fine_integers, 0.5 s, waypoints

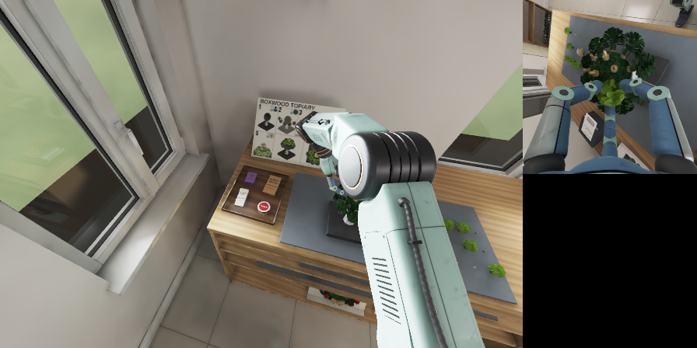R 560 54 1004, -17 -67 -72, 17 70 -69, 30, tips 0 -20 147, 20 12 146, -22 13 147. Base. Head 15 48. Camera 44 230 1570, 65 17 -74, 26 -97 0
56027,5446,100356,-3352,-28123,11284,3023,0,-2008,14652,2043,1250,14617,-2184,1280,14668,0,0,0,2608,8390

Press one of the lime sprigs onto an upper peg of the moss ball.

55930,5186,100076,-3488,-28067,11388,1539,0,-1378,14442,1230,761,14311,-1313,758,14353,-2,-15,0,2606,8390
